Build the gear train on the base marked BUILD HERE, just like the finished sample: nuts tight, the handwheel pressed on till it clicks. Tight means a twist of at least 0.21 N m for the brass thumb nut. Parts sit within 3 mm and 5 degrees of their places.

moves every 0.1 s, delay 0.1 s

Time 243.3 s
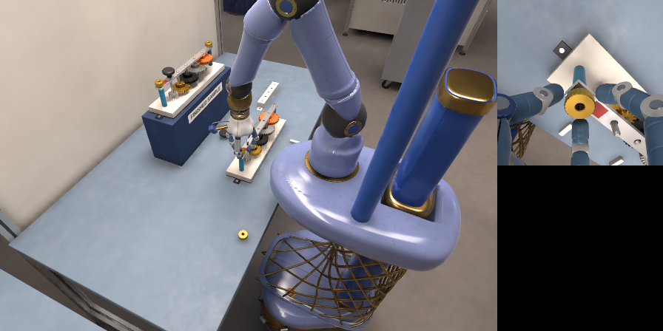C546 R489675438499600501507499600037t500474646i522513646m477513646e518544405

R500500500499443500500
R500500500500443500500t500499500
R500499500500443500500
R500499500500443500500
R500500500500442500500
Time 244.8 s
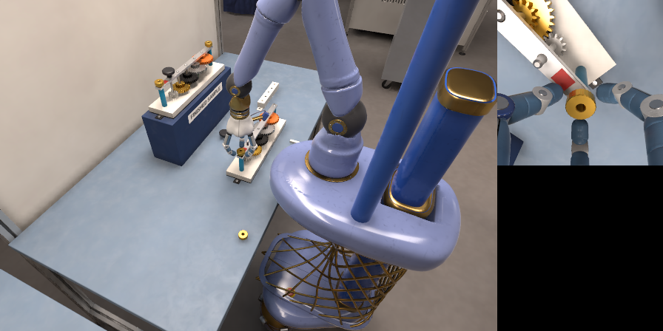C546 R489674440501600500504500400038t500473646i523513647m477513646e527541426

R500500500500443500500e504501509
R501500500500443500500
R501500500500447500500
R500499500500467500500
R500499500500488500500
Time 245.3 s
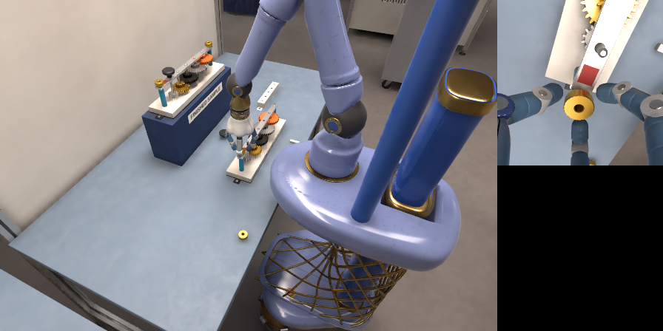C546 R489675439501600501587500450038t500473646i523513647m477513646e529542431

hold
hold
R500500500500502500500t500502500i497498500m502499500
R500500500500504500500t500504500i496497500m504498500
R500500500500506500500t500504500i495497500
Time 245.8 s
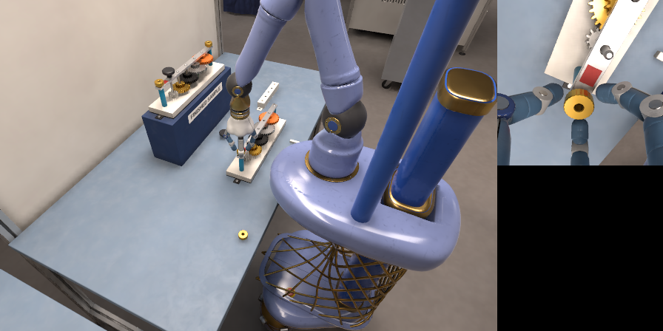C546 R489674439501600501588500453036t500474646i522513647m477513646e530542432

R500500500500510500500t500504500i495497500m504498500
R500500500500528500500t500504500i495497500m504498500
R500500500500547500500t500504500i495497500m504498500
R500500500500555500500t500502499i495498498m504497498
R500500500500557500500t500506497i489495494m509492495
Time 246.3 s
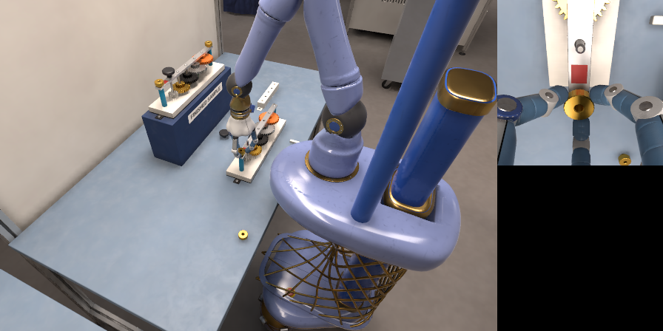C546 R489674439501600500553500415026t500478647i517509648m481512647e529541430

R499500500500558500500t500511495i483492490m515489491
R499500500500557500500t500512495i483492490m516488491e493500487
R499500501500557500500t500511495m515489491
R499500501500557500500
R500500501500557500500
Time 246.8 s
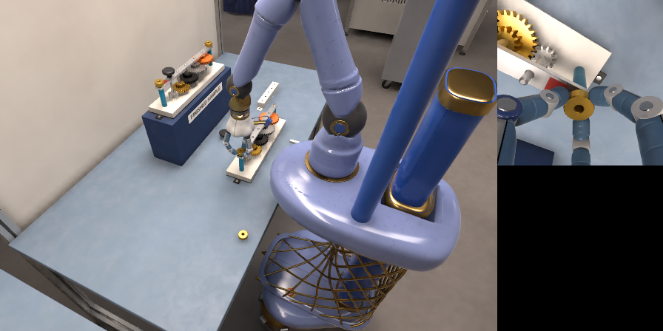C546 R489675439500600499441500419024t500480646i517509646m483512646e525541422

R500500501500557500500m514488492
R500500501500557500500
R500500502500557500500
R501500502500557500500
R501499502500557500500i482493491
